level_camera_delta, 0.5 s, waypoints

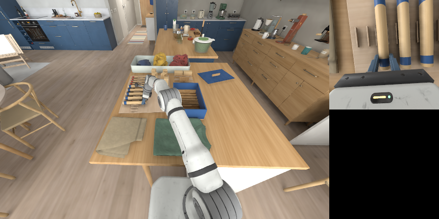R -184 670 743, -36 93 -2, -4 0 100, 29. Base. Head 3 46. Camera 1542, 0 72 70, 100 0 0

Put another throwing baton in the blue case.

R508394499499500500471 B500500500 E500500
